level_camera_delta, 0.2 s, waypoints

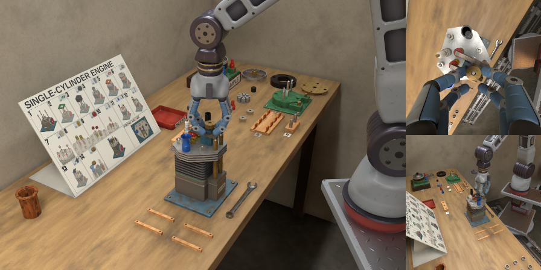R 17 527 910, 0 100 0, 100 0 -6, 24, tips 18 -19 146, 18 21 147, -18 16 146, -18 -16 146. Base. Camera 761, 0 52 86, 100 0 0

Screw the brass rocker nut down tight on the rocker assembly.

R501500501500489500499t500500499i500501500m500499499r500501500 B500500500
